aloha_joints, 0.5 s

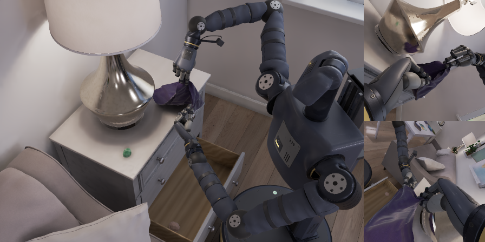R joints 45 121 -40 117 -37 58 117, 355 -417 967, 16 -4 -99, 55 83 5, 0, tips 17 42 124, 26 51 126, 6 46 124, -10 43 56, -22 42 51. L joints 55 -6 -91 76 35 19 119, 353 -345 870, -60 -76 26, -79 62 -1, 0, tips 14 -40 126, 25 -48 125, 6 -51 127, -10 -43 56, -22 -42 51. Torso joints 533. Camera 692 661 2007, -19 -63 -75, -96 28 1
[0.954, -0.111, -1.585, 1.319, 0.612, 0.326, 2.084, 0.00, 0.014, -0.040, 0.126, 0.025, -0.048, 0.125, 0.006, -0.051, 0.127, -0.010, -0.043, 0.056, -0.022, -0.042, 0.051, 0.792, 2.113, -0.701, 2.043, -0.649, 1.020, 2.042, 0.00, 0.017, 0.042, 0.124, 0.026, 0.051, 0.126, 0.006, 0.046, 0.124, -0.010, 0.043, 0.056, -0.022, 0.042, 0.051, 0.533]

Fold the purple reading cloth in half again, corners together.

[0.943, -0.116, -1.377, 1.529, 0.601, -0.056, 1.967, 0.00, 0.020, -0.080, 0.106, 0.018, -0.031, 0.116, 0.004, -0.030, 0.114, -0.011, -0.042, 0.056, -0.021, -0.041, 0.051, 0.853, 2.196, -0.732, 1.954, -0.579, 0.988, 2.167, 0.00, 0.020, 0.072, 0.108, 0.018, 0.033, 0.118, 0.005, 0.034, 0.116, -0.010, 0.043, 0.056, -0.022, 0.042, 0.051, 0.532]
